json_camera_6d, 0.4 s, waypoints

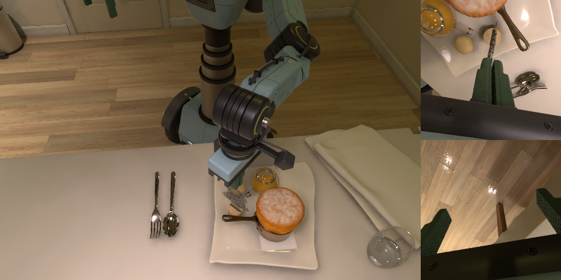R -317 -383 849, 2 64 77, 76 49 -43, 110. L 52 86 614, 2 62 78, -66 60 -46, 2. Camera 684, -2 -64 -77
{"right": {"position": [-0.317, -0.383, 0.849], "rotation": [0.649, -0.595, 0.475, 0.760, 0.488, -0.429], "gripper": 0.110}, "left": {"position": [0.052, 0.086, 0.614], "rotation": [0.752, 0.504, -0.424, -0.658, 0.599, -0.456], "gripper": 0.002}}

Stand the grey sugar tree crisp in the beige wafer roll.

{"right": {"position": [-0.317, -0.383, 0.849], "rotation": [0.649, -0.594, 0.475, 0.760, 0.488, -0.429], "gripper": 0.110}, "left": {"position": [0.052, 0.092, 0.621], "rotation": [0.752, 0.504, -0.424, -0.659, 0.599, -0.456], "gripper": 0.005}}
